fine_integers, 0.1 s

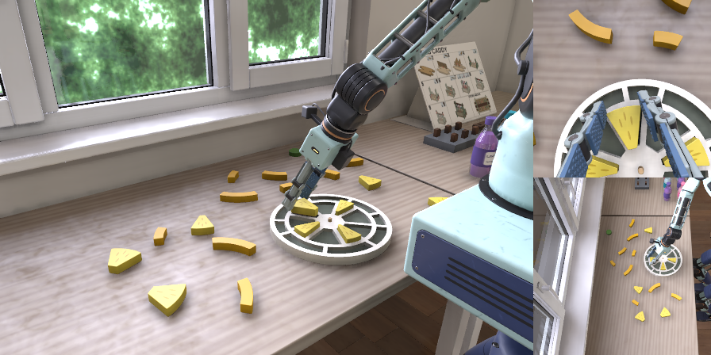R 480 0 55, 44 11 -89, 24 -97 0, 46. Base. Camera -126 521 466, 74 -53 -42, -58 -81 0
47974,31,5525,-29811,-3711,-7084,4640,0,0,0

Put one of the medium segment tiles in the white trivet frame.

48032,-94,5428,-29706,-3824,-7249,4159,2,5,0
